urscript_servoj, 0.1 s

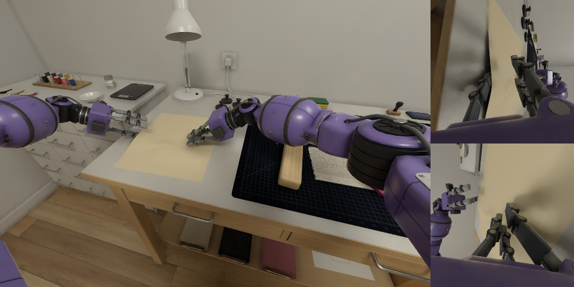R joints 111 29 -87 54 -29 43 14, 693 249 30, -4 85 -53, 3 -53 -85, 3. L joints 65 85 -49 53 -18 69 -6, 676 466 41, 48 -74 -47, 26 -39 88, 51. Torso joints 394. Camera 197 23 429, 75 21 -63, 26 -96 0
servoj([1.9458, 0.4984, -1.5108, 0.9486, -0.5124, 0.7522, 0.2514]) # right
rq_move(249) # right
servoj([1.1322, 1.4883, -0.8565, 0.9176, -0.3089, 1.2090, -0.1067]) # left
rq_move(154) # left
set_torso([0.394])

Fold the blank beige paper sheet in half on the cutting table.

servoj([1.9202, 0.4820, -1.5030, 0.9247, -0.5150, 0.7527, 0.2227]) # right
rq_move(242) # right
servoj([1.1329, 1.4862, -0.8567, 0.9145, -0.3092, 1.2104, -0.1076]) # left
